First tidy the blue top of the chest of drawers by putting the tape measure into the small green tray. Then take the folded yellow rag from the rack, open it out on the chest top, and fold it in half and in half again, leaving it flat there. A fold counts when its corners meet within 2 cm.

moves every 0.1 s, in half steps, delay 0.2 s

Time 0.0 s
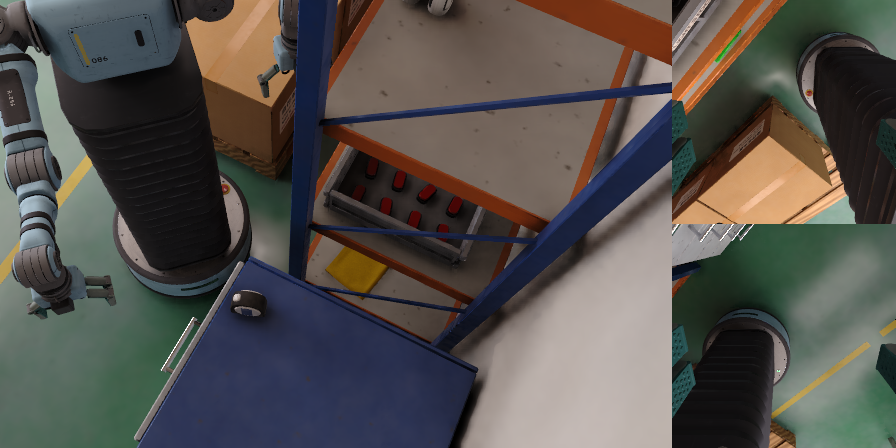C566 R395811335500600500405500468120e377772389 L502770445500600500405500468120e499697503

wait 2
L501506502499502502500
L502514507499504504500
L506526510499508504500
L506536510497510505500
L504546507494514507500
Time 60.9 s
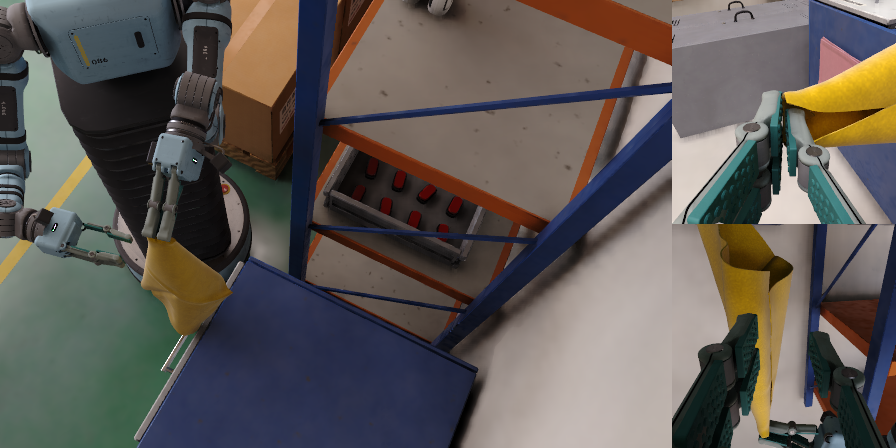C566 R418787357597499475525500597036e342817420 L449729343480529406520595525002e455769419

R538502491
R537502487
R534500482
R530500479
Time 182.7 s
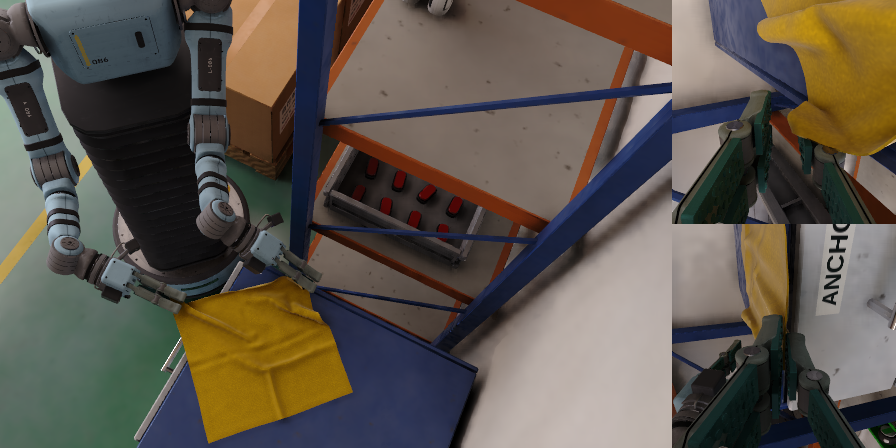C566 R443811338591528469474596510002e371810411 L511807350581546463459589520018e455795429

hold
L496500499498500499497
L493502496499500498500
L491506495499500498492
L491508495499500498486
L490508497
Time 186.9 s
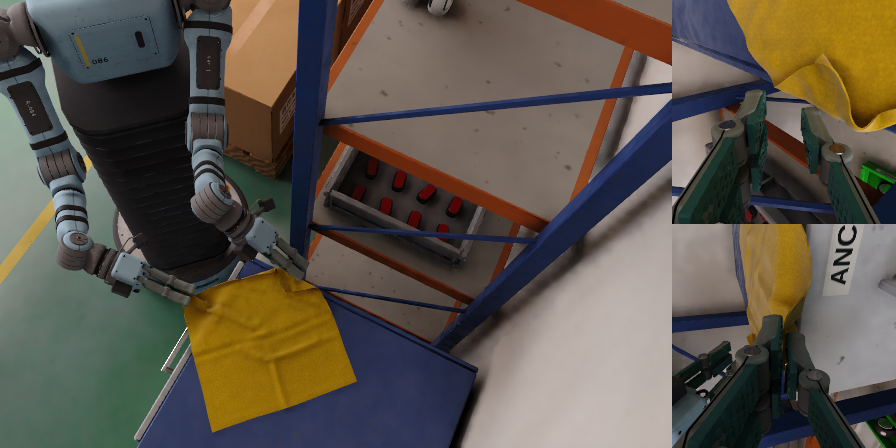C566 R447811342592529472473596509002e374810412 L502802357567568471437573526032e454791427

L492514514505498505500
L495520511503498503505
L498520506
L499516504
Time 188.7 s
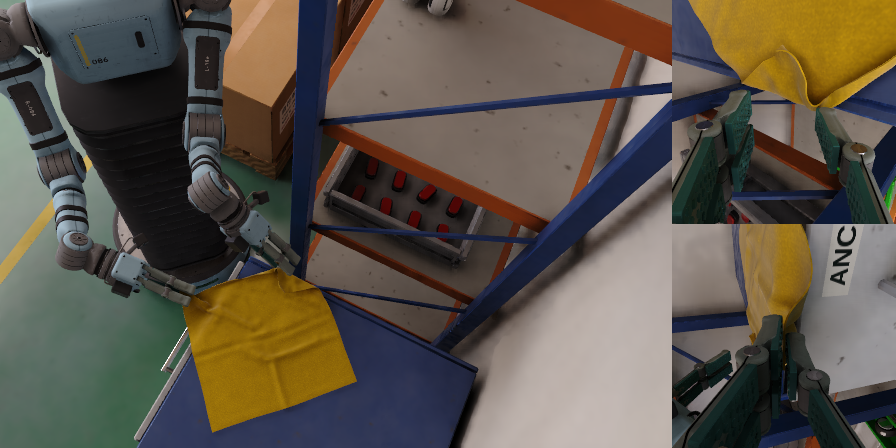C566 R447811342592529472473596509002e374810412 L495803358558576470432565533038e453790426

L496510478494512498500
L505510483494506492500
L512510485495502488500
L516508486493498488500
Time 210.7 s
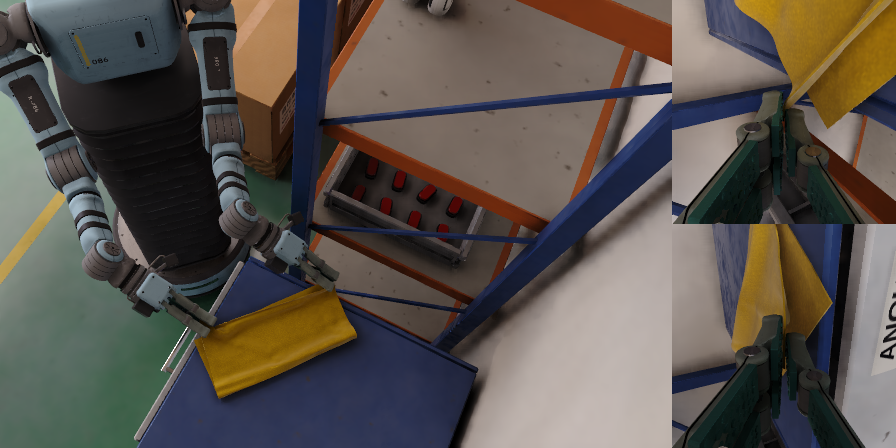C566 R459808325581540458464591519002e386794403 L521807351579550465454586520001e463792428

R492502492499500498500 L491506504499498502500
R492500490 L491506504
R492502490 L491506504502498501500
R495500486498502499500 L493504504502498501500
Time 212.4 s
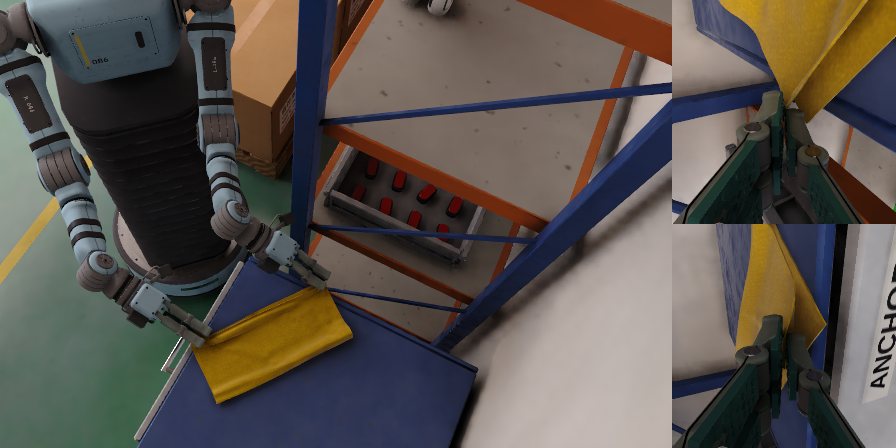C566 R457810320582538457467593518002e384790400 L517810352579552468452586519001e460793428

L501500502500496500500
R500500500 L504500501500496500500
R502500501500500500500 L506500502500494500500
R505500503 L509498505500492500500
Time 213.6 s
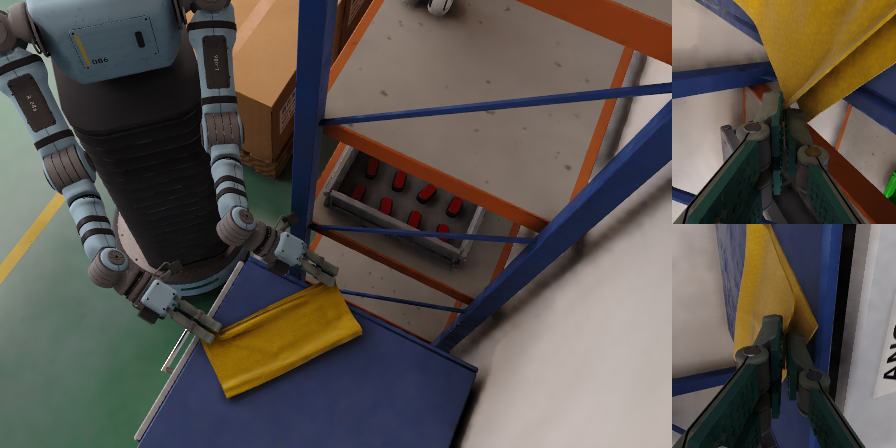C566 R462810323582537457467593517002e387790401 L523810354582552477450585513001e463788426

hold
hold
R500498500 L502498501
R500496500500500500510 L502498501500500500510
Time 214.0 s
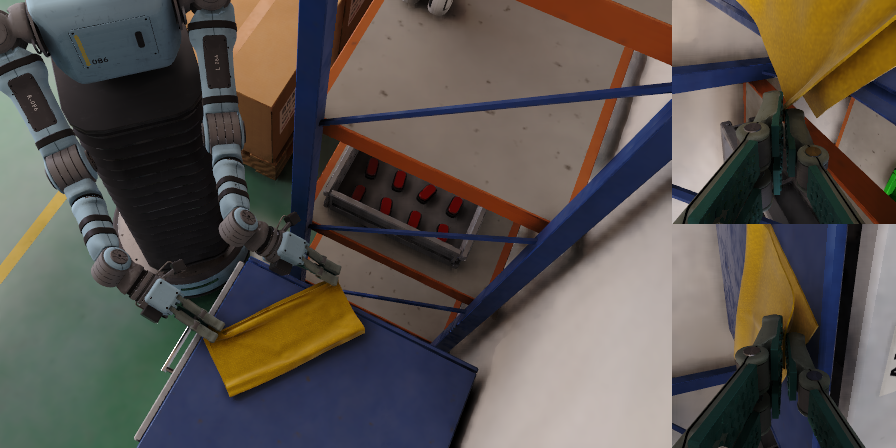C566 R463810324583537458467593517002e387790401 L523810355583552478450586513001e464788426

R501492498500500500506 L502498501500500500507
R501490498500500500506 L502498501500498500507
R500494500 L500496500
R498494501500498500500 L498496501500498500504
R492496506 L490496508502498501500
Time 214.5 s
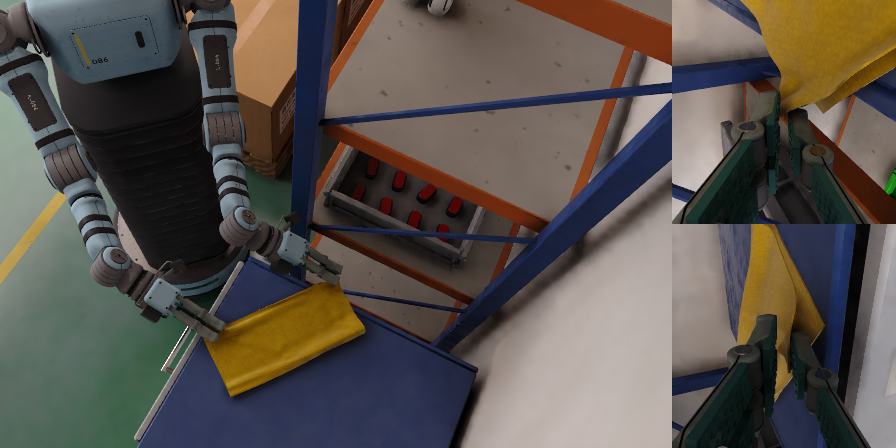C566 R463809323583537458467593517010e387789401 L524810355583552479450586512009e464787426

R483496508500498500500 L483496516502496501500
R476498512500498500500 L479494517500494500500
R473500516 L477492515496494499503
R474498514 L479484507484492500500
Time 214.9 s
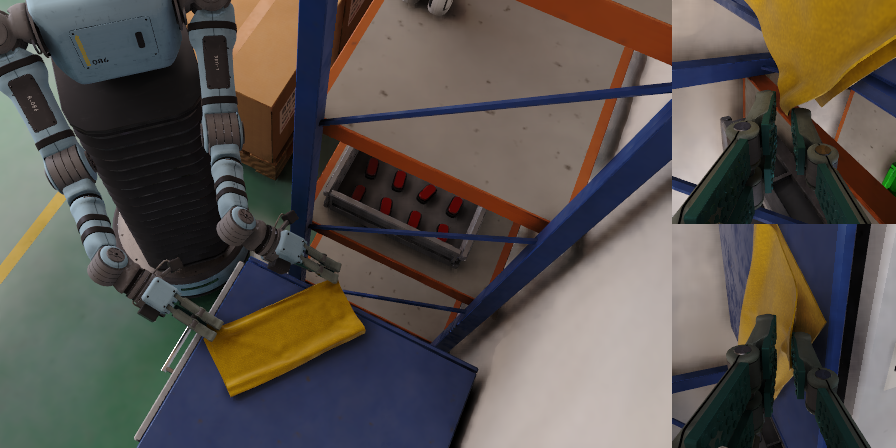C566 R461808324583538459467593517011e386793402 L521809357583552480449585512011e462789426

R476498512 L484476500468488502500
R480492511 L487468494458484503503
R485488510500500500500 L488460492447482504506
R488480507 L488456491435480509500
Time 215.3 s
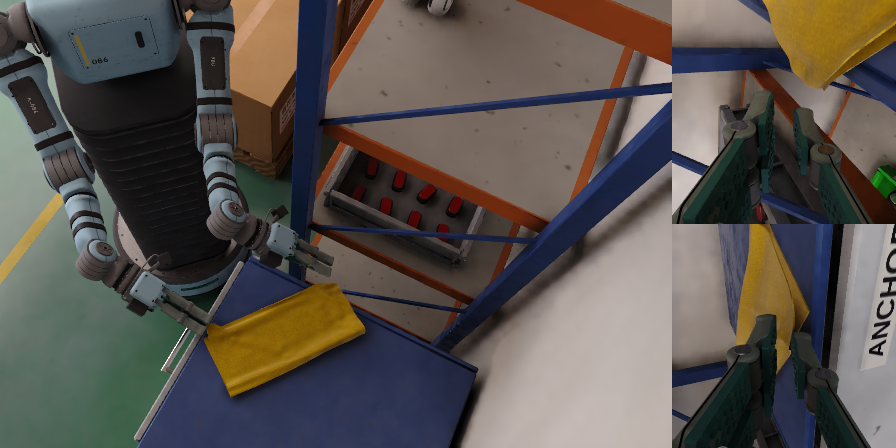C566 R455808327583538459467593517011e383798405 L517805358584550478448585496016e458792427

R490480506 L488460491424478515504
R493484504500500500500 L488464491416478519500
R495490503 L488472492415476523503
R499494502500502500500 L493482496417474530500
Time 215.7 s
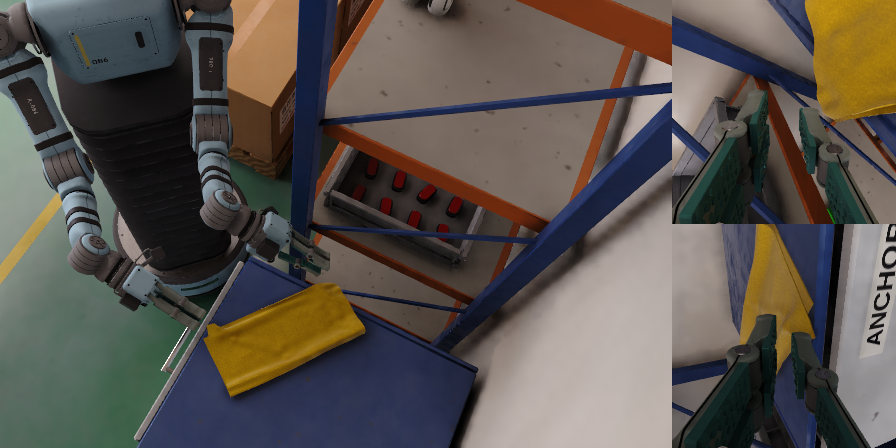C566 R453804329583538458466593517011e382799406 L515797356584544468446567449024e455795429

L497490497419474538504
L498496499422474545500
L498498499423472548504
L498502501426468551500
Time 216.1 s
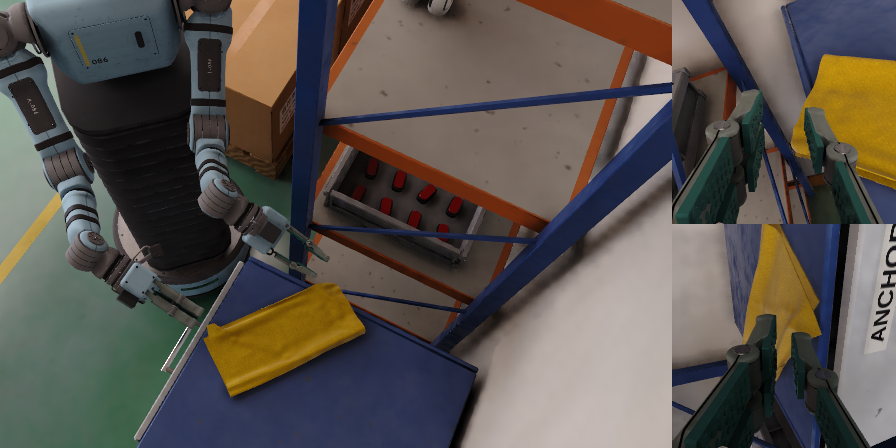C566 R452803329582538458467593517011e383800406 L513793355581541458449513415031e455798431

L495506503428464551504
L493516504432460554500
L492526506435454555503
L492534508440452554500
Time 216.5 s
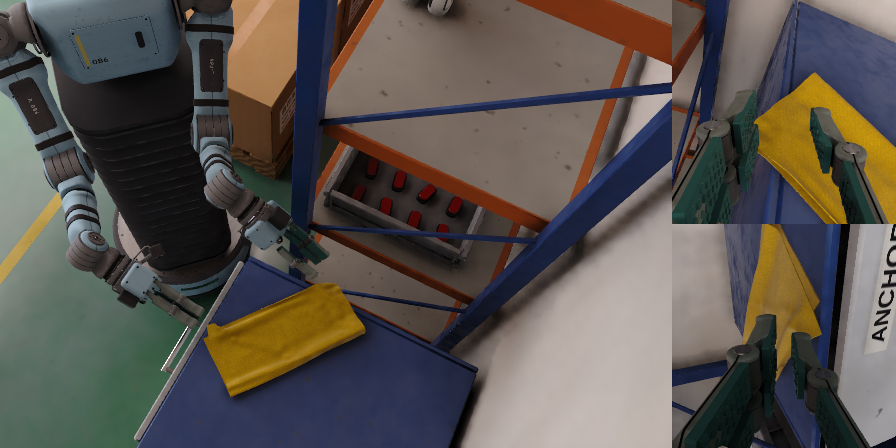C566 R453803329582538458467593517011e383800406 L512794355576546453477452416039e456799432

L494536509445454549500
L495536509456458542500
L495538509463462536500
L494536507471464531500
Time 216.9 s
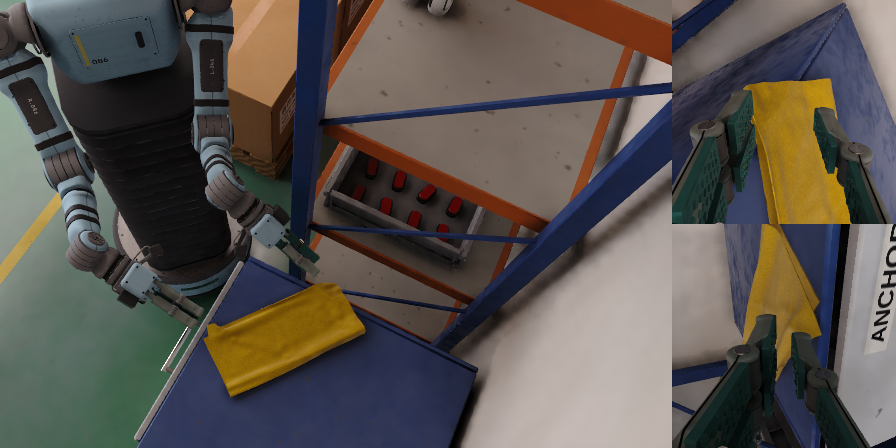C566 R453803329582538458467593517011e383800406 L511801356572554456525421443043e456799432

L497534503476468527500
L499528502485480517500
L500524500494490507500
L500516500499496502500
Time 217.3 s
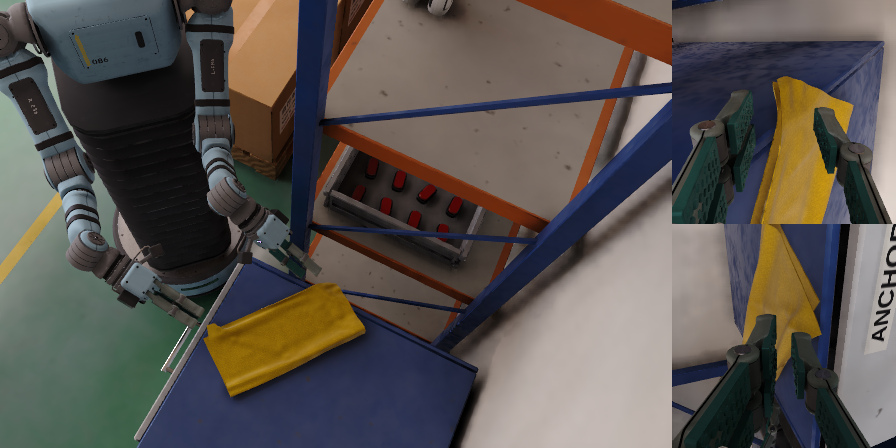C566 R453803329582538458467593517011e383800406 L510808357570560462552420469043e457799432

L501508498501498502500
hold
L500500500
hold
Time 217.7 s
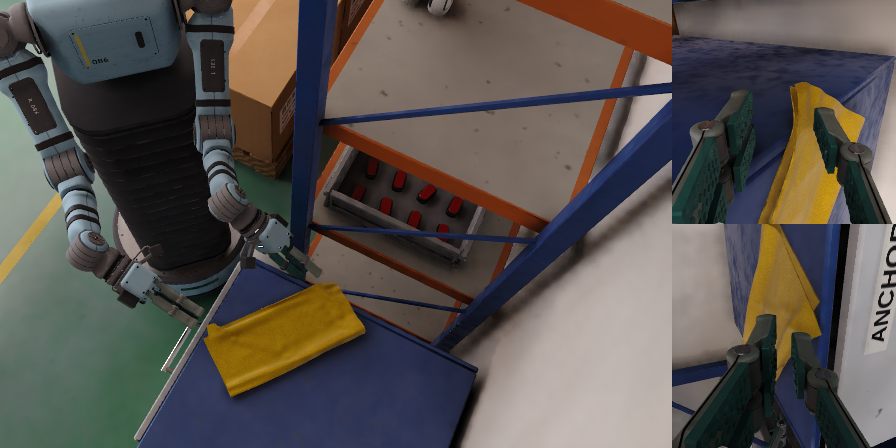C566 R453803329582538458467593517011e383800406 L511811357570562464555421471043e457799432

hold
R505500495500502500500
R513500491500504500497
R523502485500506500500
R527504483500508500490
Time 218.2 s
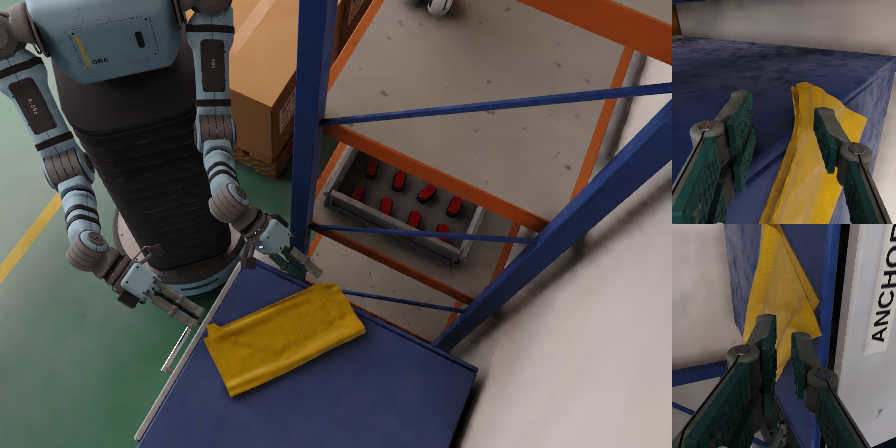C566 R453803328582538457467593518011e383799405 L510811357570562464555422471043e457799432

R526506480500510500500
R523508483501512502500
R520510487501512502500
R515514490500510500500
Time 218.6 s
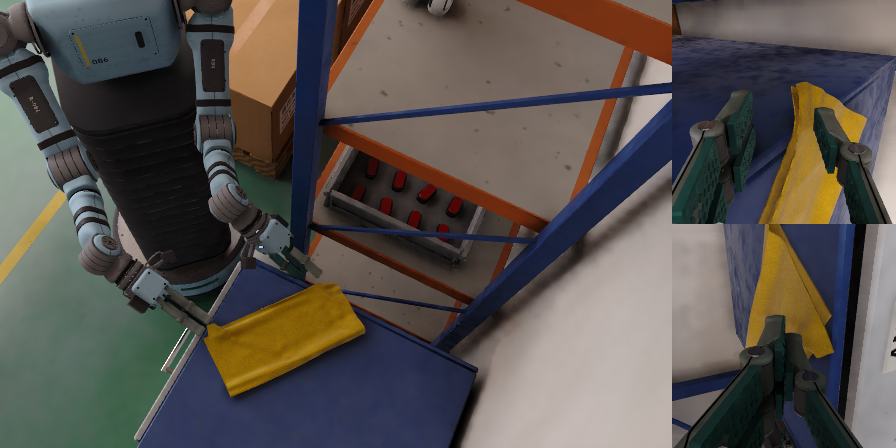C566 R459805324580538453468592520000e387794404 L511811357570562464555422471043e457799432

R510516494500508500500
R507516498500506500500
R502514499
R501510498500502500500
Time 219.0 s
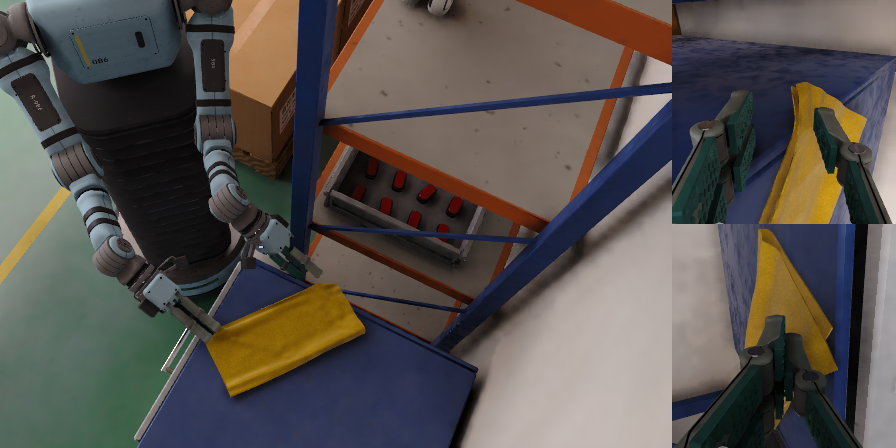C566 R462807322576539448468592522000e389793405 L511811357570562464555422471043e457799432

hold
R501502498
R502502494500502500500
R501500490
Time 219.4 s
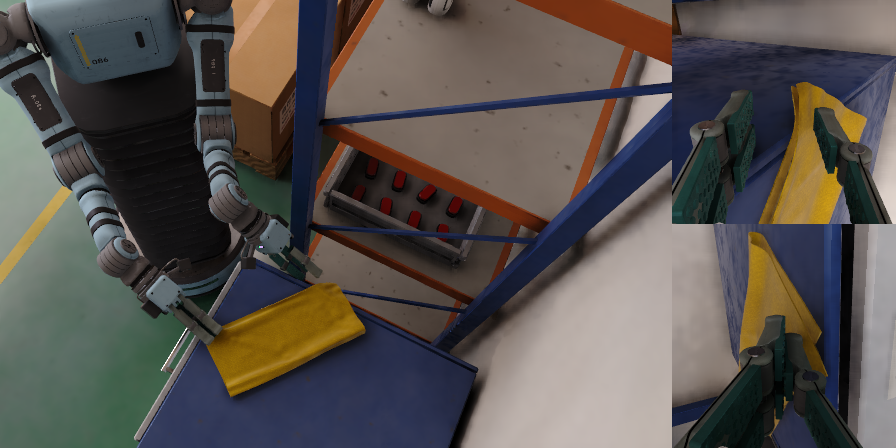C566 R462809322576539447469592523000e390793405 L511811357570562464555422471043e457799432

R500498484499502502500
R501498482499502502500
R501500482
R500500485500502500500
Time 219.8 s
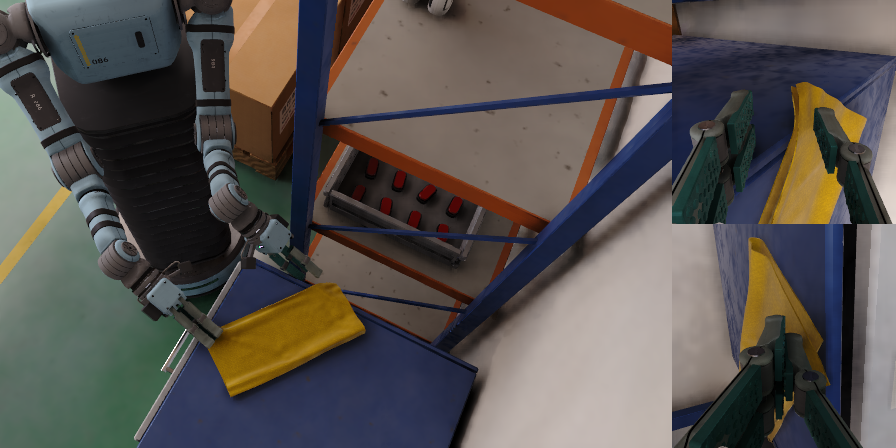C566 R462809319575539446468592523000e390789402 L511811357570562464555422471043e457799432

R500498492
R499496496500498500500
R498488499500496500500
R496478501500494500500
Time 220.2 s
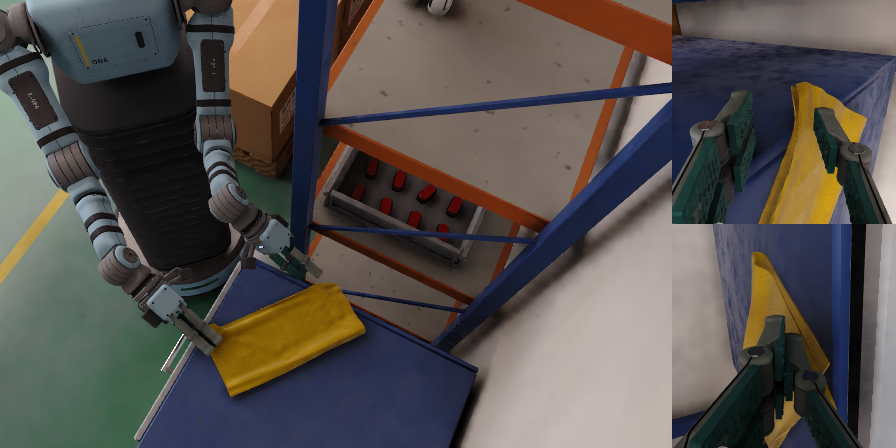C566 R462809317574539446469592523000e390785400 L511811357570562464555422471043e457799432

R493472504502494501500
R490472508502494501510
R481474516503490503509
R471478521503486503512
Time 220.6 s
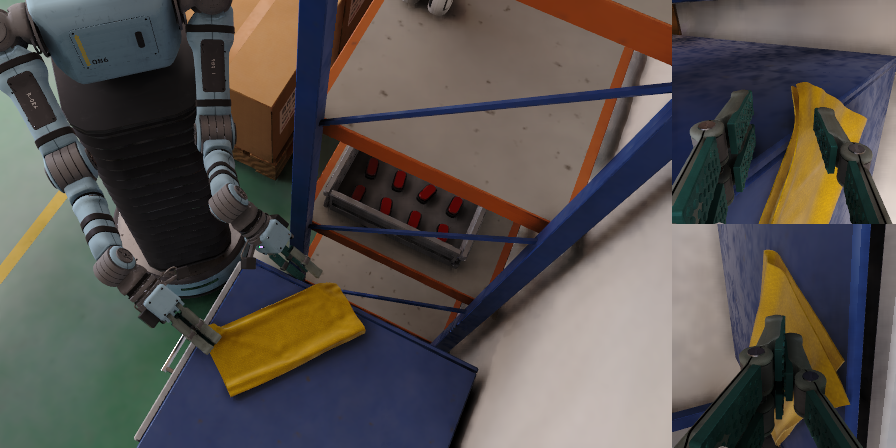C566 R461805317576540449467592523000e389786399 L511811357570562464555422471043e457799432

R461482529503484503500
R456486534503484503506
R460490533503488503500
R470494525501492502500
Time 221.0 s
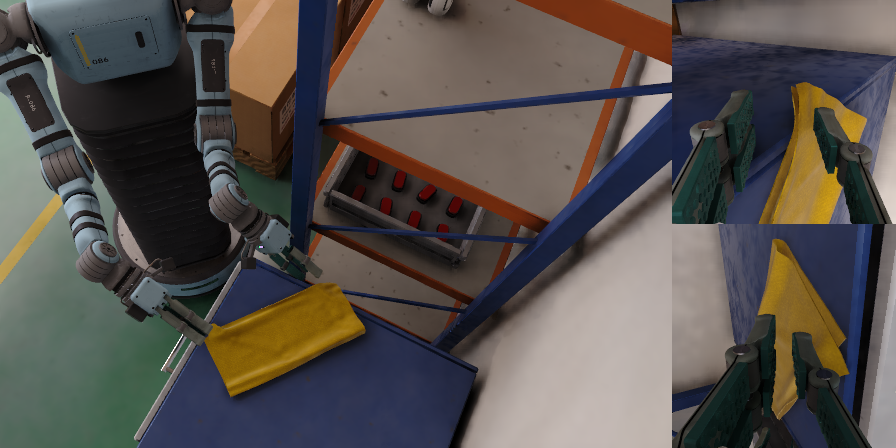C566 R455801322579542457463591521014e384791400 L511811357570562464555422471043e457799432

R486498515501494502500
R497500505
hold
hold
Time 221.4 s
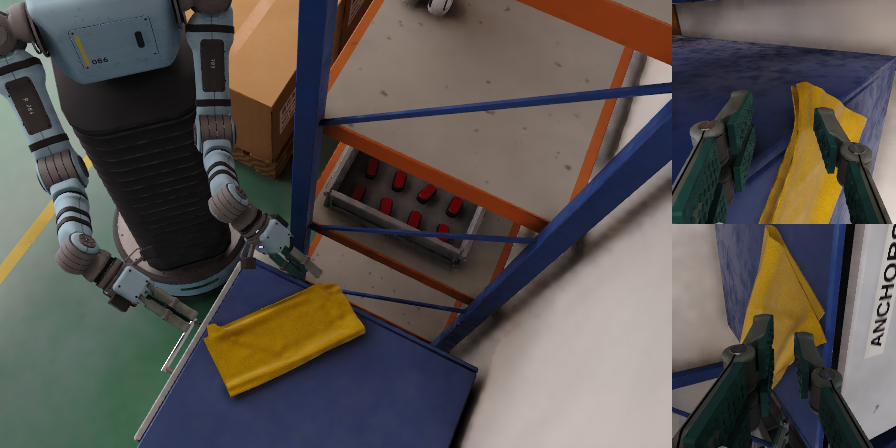C566 R450799326581544461461590520015e382794401 L510811357570562464555421471043e457799432

R509504498501502498497
R519510497499506498493
R535516495499512498500
R541522494499516498495
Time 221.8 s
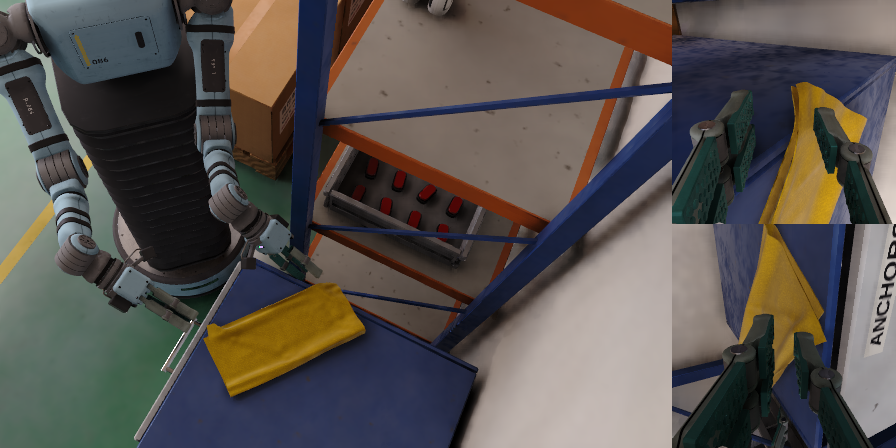C566 R451800326581544461461590521009e383794401 L511811357570562464555422471043e457799432

R536524495498516499500
R528524497498516499500
R517526498498512499500
R510526501498510499500
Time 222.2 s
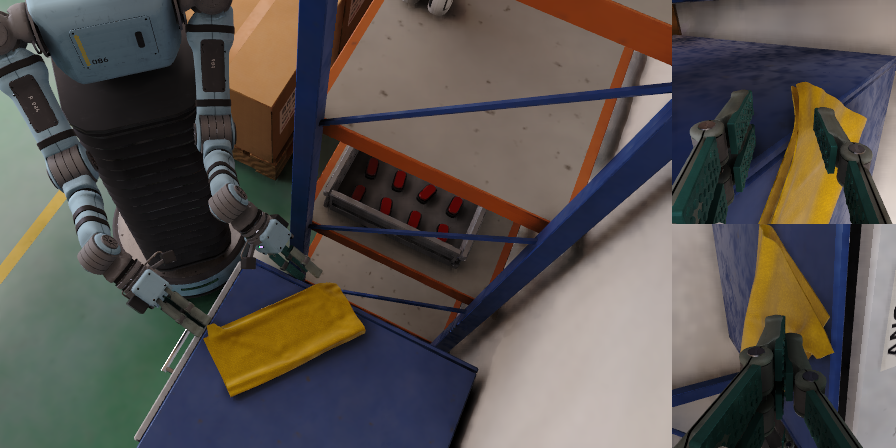C566 R458805325577543453464590524000e388794405 L511811357570562464555422471043e457799432

R506522500
R504516499
R502508499
hold
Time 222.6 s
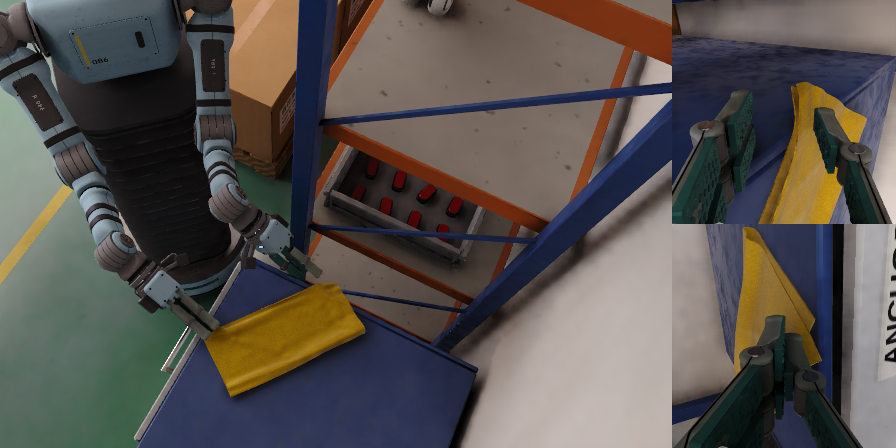C566 R460809324574542448466591525000e390795406 L511811357570562464555422471043e457799432

R499500496
R499500489
R500500485499502502500
R501500482 L500500500
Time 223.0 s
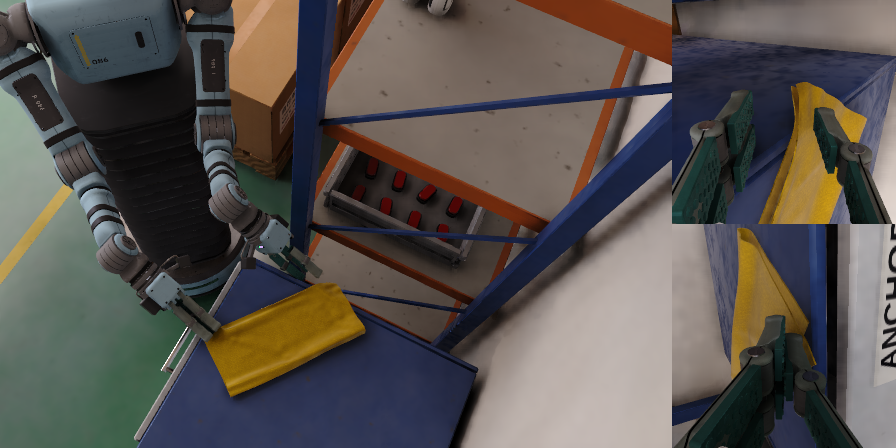C566 R461810323574542448466591525000e390794405 L511811357570562464555422471043e457799432

R501498482
R499498481498502499500
R499500487500502500500
R498498491500500500500
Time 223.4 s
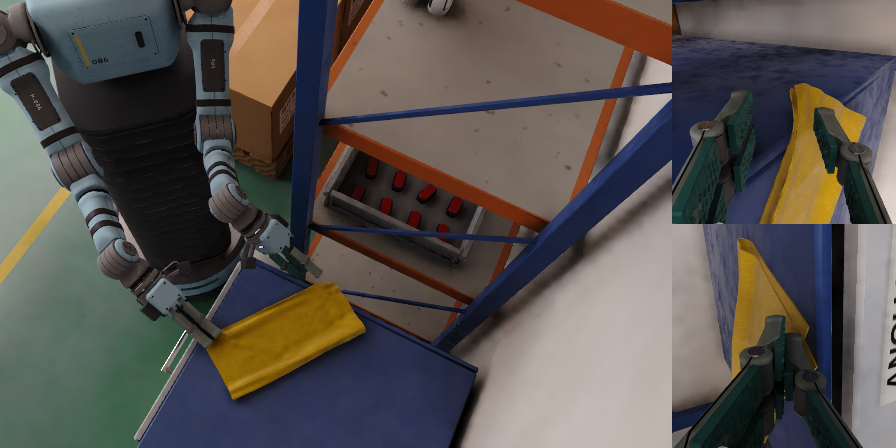C566 R461810320574542447466591525000e389789402 L511811357570562464555422471043e457799432

R499492496502498501500
R498484499501496498500
R498476501500496500500
R495470505502496501510
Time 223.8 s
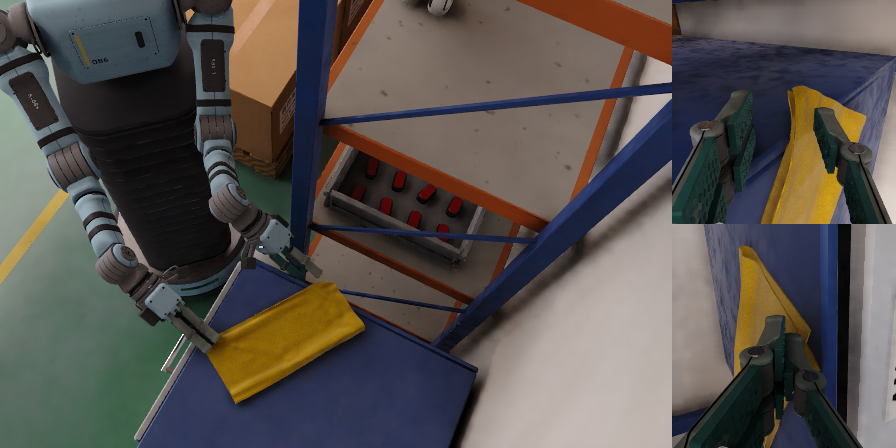C566 R461810318574542447466591525000e389787401 L511811357570562464555422471043e457799432

R487466509502492501508
R477472517501488502512
R466478526501484502500
R458480532502482501505
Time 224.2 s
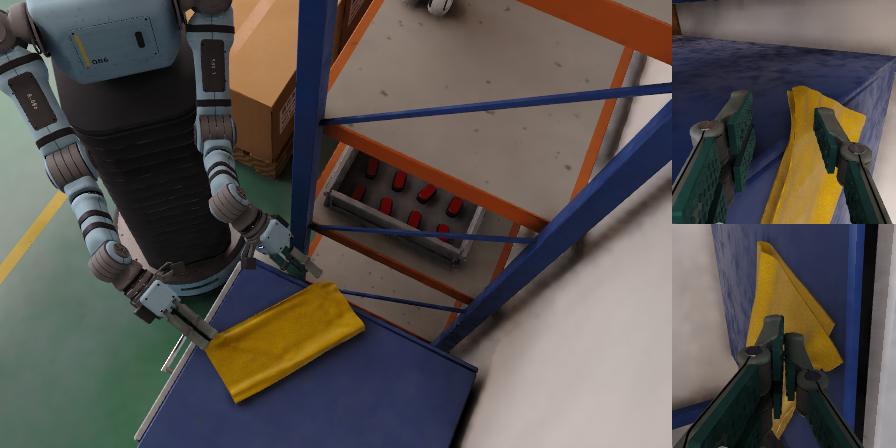C566 R459803319576543451464590524007e387788400 L511811357570562464555422471043e458799432

R459486530502486501500
R469492523502490501500
R484496514
R497500505500496500500
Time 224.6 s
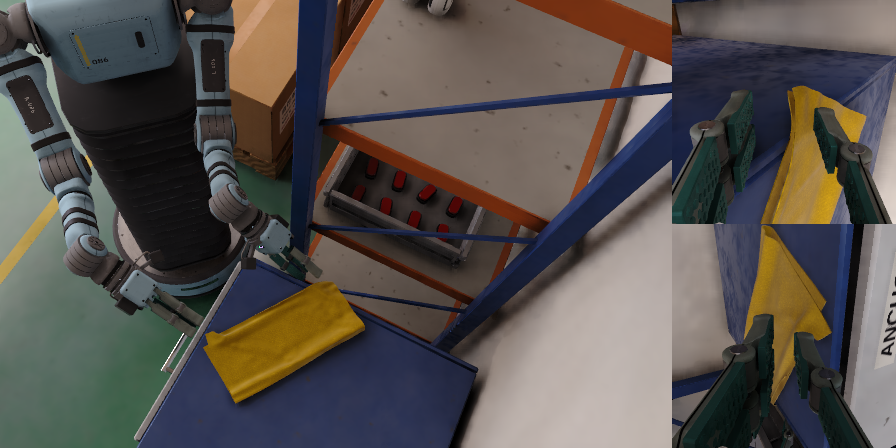C566 R451799325580544459461590521014e382794401 L511811357570562464555422471043e458799432

hold
hold
R506504500500504500497
R511510499501510498500
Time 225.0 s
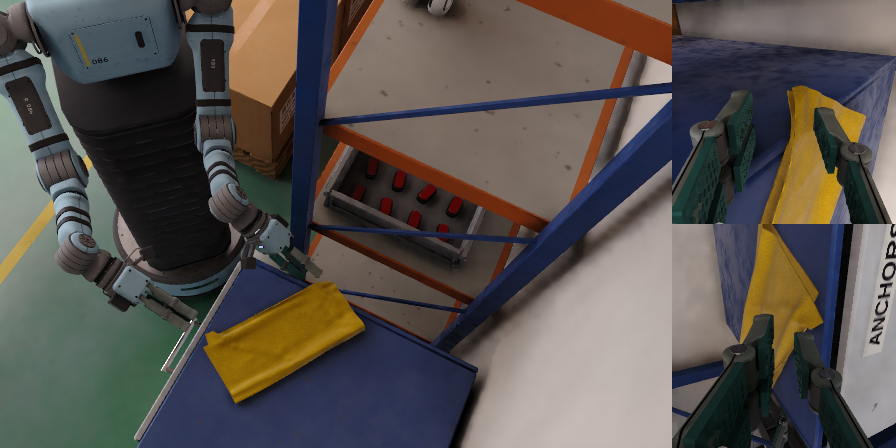C566 R450799326581544461461590521014e382794401 L511811357570562464555422471043e457799432

R519520497501518498494
R526524497501524498489
R523524498500526500500
R519522499501524502500
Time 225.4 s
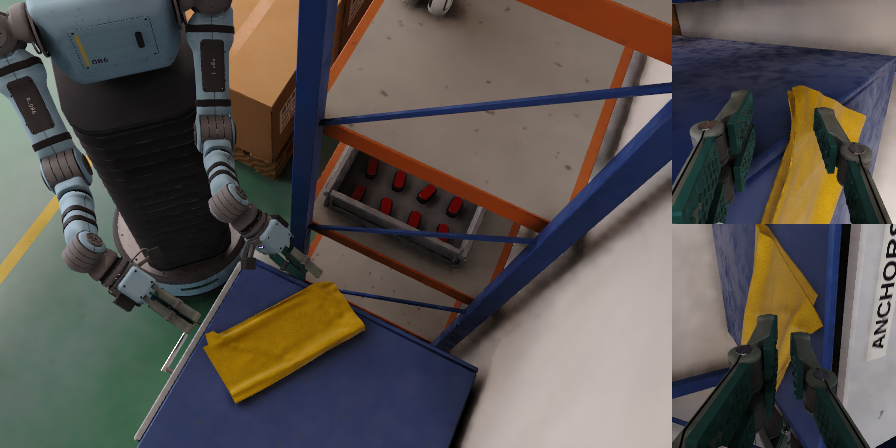C566 R453802325577544454463590524002e386796405 L511811357570562464555422471043e457799432

R513526499501518502500
R509524498501510502500
R505520497
R503516497
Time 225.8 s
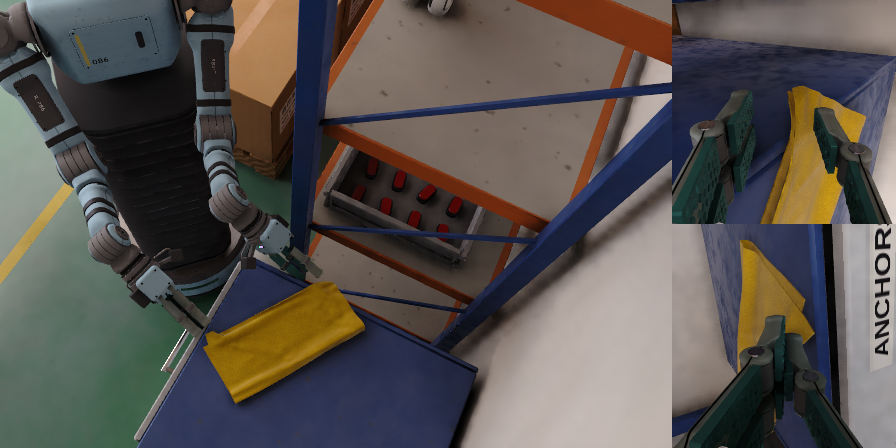C566 R456807325570545444466589530000e390797409 L511811357570562464555422471043e457799432

R502510499
R500504500500502500500
R501500498
R499500496498502499500
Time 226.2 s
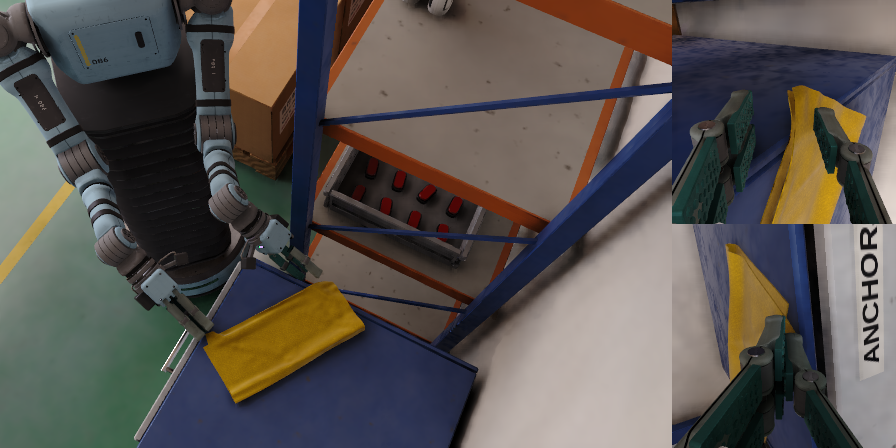C566 R457810324569546444466589531000e390797409 L511811357570562464555422471043e457799432

R500500492496504499500
R499500487496506499500
R500500485
R500498484498504501500
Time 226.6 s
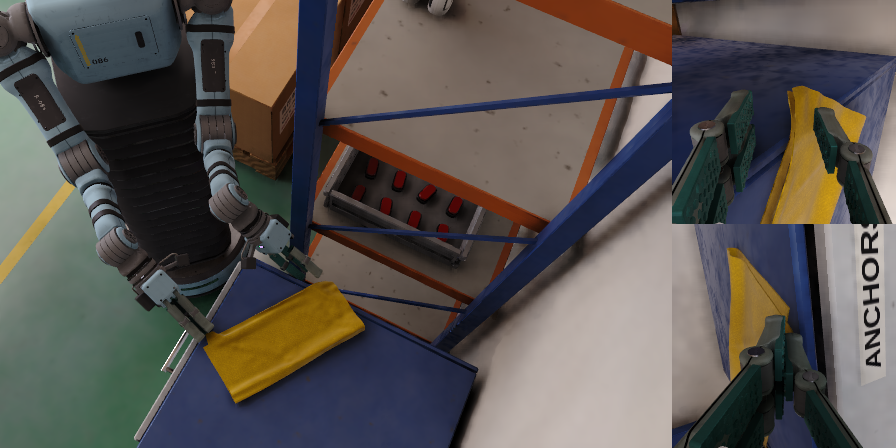C566 R457811323568544442467590530000e391797409 L511811357570562464555422471043e457799432

R500500485
R499500489
R498498493
R499498496
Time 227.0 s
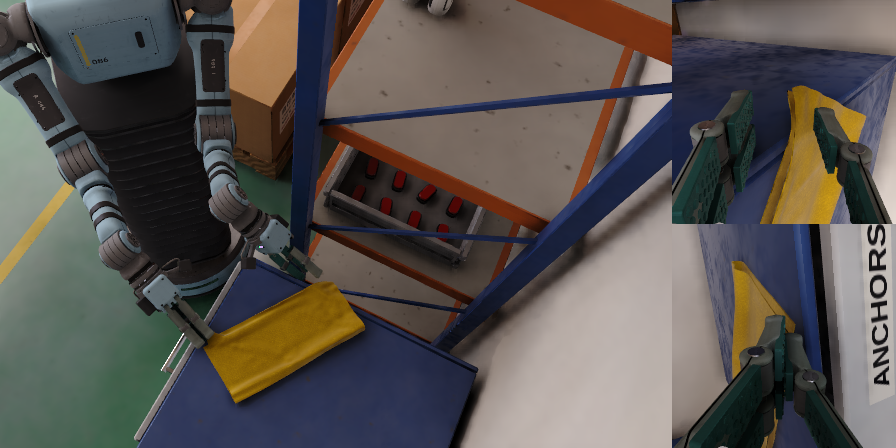C566 R457811320566544440468590530000e390794407 L511811357570562464555422471043e457799432

R501494498
R500488500501498498500
R499478502
R497470503500496500510
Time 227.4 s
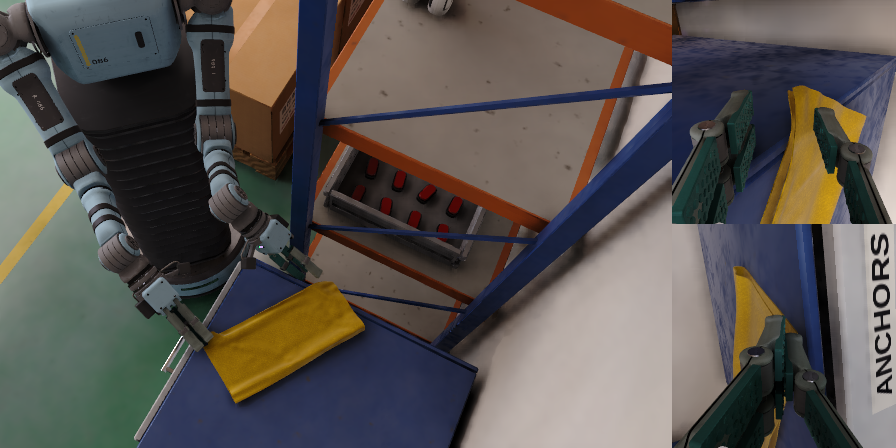C566 R457810319566544440468590530000e390794406 L511811357570562464555422471043e457799432

R492466506499492502508
R487468509499486502513
R477474517502480501500
R468476525502476501510
